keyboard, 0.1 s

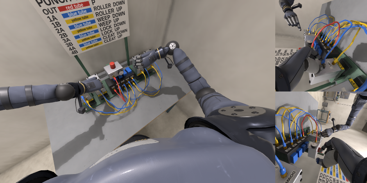R -5 411 469, -71 50 49, -57 0 -82, 12, tips 15 28 124, 15 66 125, 7 44 75, -10 40 66, -21 39 60. L -257 495 333, -26 83 49, -88 0 -47, 0, tips 18 -38 124, 18 -58 125, 6 -45 63, -10 -43 56, -22 -42 51. Base. Camera 701, 0 85 53, 100 0 0

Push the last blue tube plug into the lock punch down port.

R> x1 L> d2 s2 thumb 0 1 0 index -1 -2 0
